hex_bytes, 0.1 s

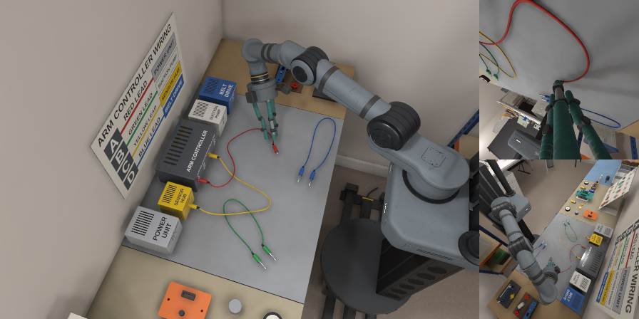R 109 1115 761, 22 77 -59, -27 63 73, 26. Camera 1963, -1 86 51, 100 1 0

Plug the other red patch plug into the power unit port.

7FC7EC8658867F87F4CB4
